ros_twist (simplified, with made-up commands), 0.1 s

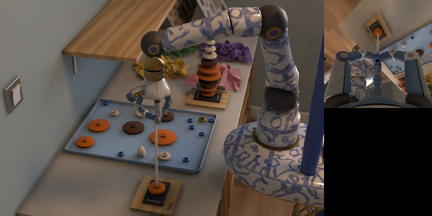R 406 256 311, 0 0 -100, 50 -87 0, 16, tips 0 -17 132, 14 7 131, -13 7 131. Base. Camera -33 1492 1184, 27 -80 -54, -95 -32 -1

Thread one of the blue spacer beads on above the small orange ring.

twist: {linear: {x: 0.001, y: 0.003, z: -0.016}, angular: {x: 0.00, y: 0.00, z: 0.00}}
gripper: {position: 0.001}
thumb: {thumb_x: 0.000, thumb_y: 0.000, thumb_z: 0.000}
index: {index_x: 0.000, index_y: 0.000, index_z: 0.000}
middle: {middle_x: 0.000, middle_y: 0.000, middle_z: 0.000}
cmd_vel: {linear: {x: 0.000, y: 0.000}, angular: {z: 0.00}}
